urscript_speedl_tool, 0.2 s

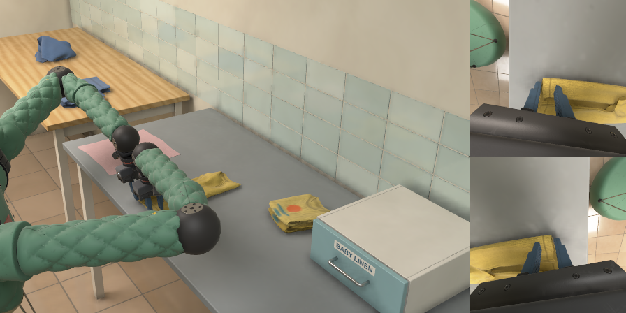R -250 995 1596, 6 98 17, -82 14 -55, 27. L -309 993 1681, 17 98 -1, 82 -14 55, 27. Base. Camera 1020, 0 45 89, 100 -1 0

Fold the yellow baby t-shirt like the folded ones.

speedl(in_tool([0.002, 0.005, 0.018, 0.00, 0.00, 0.00]), a=5) # right
rq_move(193) # right
speedl(in_tool([0.000, -0.003, 0.022, 0.00, 0.00, 0.00]), a=5) # left
rq_move(200) # left
set_base([0.000, 0.000, 0.00])
